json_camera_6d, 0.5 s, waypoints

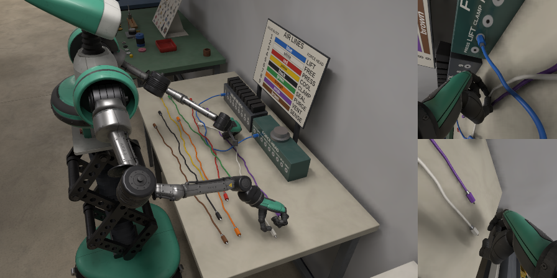R 224 308 1143, 17 97 14, 94 -20 27, 11, tips 18 29 106, 18 65 108, 7 43 74, -10 40 66, -21 39 60. L 95 -10 1623, -27 44 86, -83 35 -44, 0, tips 17 -37 107, 19 -52 108, 7 -45 64, -10 -43 57, -22 -42 52. Base. Camera 982, 0 -79 -61
{"right": {"position": [0.224, 0.308, 1.143], "rotation": [-0.297, -0.089, 0.951, 0.940, -0.204, 0.274], "gripper": 0.011, "thumb": [0.018, 0.029, 0.106], "index": [0.018, 0.065, 0.108], "middle": [0.007, 0.043, 0.074], "ring": [-0.010, 0.040, 0.066], "little": [-0.021, 0.039, 0.060]}, "left": {"position": [0.095, -0.010, 1.623], "rotation": [0.490, 0.827, -0.274, -0.830, 0.346, -0.438], "gripper": 0.000, "thumb": [0.017, -0.037, 0.107], "index": [0.019, -0.052, 0.108], "middle": [0.007, -0.045, 0.064], "ring": [-0.010, -0.043, 0.057], "little": [-0.022, -0.042, 0.052]}, "base": [0.000, 0.000, 0.000]}

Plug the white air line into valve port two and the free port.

{"right": {"position": [0.224, 0.308, 1.143], "rotation": [-0.297, -0.089, 0.951, 0.940, -0.204, 0.274], "gripper": 0.011, "thumb": [0.018, 0.028, 0.107], "index": [0.018, 0.066, 0.108], "middle": [0.007, 0.043, 0.074], "ring": [-0.010, 0.040, 0.065], "little": [-0.021, 0.039, 0.059]}, "left": {"position": [0.095, -0.009, 1.623], "rotation": [0.490, 0.828, -0.275, -0.830, 0.345, -0.438], "gripper": 0.003, "thumb": [0.018, -0.030, 0.107], "index": [0.018, -0.063, 0.108], "middle": [0.007, -0.045, 0.066], "ring": [-0.010, -0.042, 0.059], "little": [-0.021, -0.041, 0.054]}, "base": [0.000, 0.000, 0.000]}
